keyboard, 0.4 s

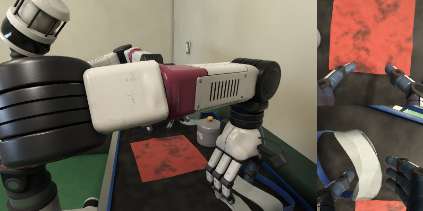R 166 310 349, 0 100 0, -89 0 -45, 58, tips 0 -38 146, 23 36 147, 0 37 147, -23 37 147. L 0 317 652, 12 93 -35, -95 1 -30, 52, tips 0 36 145, 23 -103 129, 0 -34 146, -23 -103 129. Camera 1341, 0 34 94, 100 1 0

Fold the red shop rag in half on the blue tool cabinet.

R> a6 r43 w7 q8 x2 thumb 0 1 -1 index 0 -1 0 middle 0 -2 0 ring 0 -1 0 L> z3
